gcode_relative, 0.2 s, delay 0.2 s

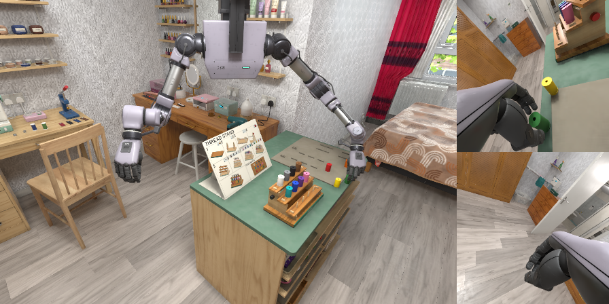R 530 -410 1007, 0 0 -100, 99 -14 0, 3, tips 15 37 125, 21 56 125, 5 55 125, -12 57 122, -30 57 109. L 306 605 785, 0 0 -100, -94 34 0, 38, tips 15 -20 124, 23 -73 125, 5 -74 125, -11 -40 66, -27 -37 60. Base. Camera 1251 -177 1510, -86 11 -49, 12 99 2

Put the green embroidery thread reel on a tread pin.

T1 G91 G1 X0.0 Y0.0 Z0.0 A0.0 B0.0 C0.0 S4.0
T2 G91 G1 X0.0 Y0.0 Z0.0 A0.0 B0.0 C0.0 S35.6
T2 M100 (thumb) -0.1 -2.2 0.0
T2 M100 (index) 0.2 1.1 0.0
T2 M100 (middle) 0.0 1.6 0.7
